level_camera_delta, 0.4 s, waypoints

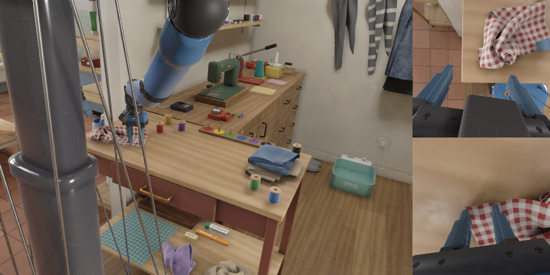R -256 575 1185, 0 100 1, -99 0 15, 36. L -479 460 1200, 24 91 33, 81 -1 -59, 94. Base. Camera 1419, 3 42 91, 100 -7 0

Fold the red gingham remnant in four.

R500509500500500500500 L500500500 B500500500
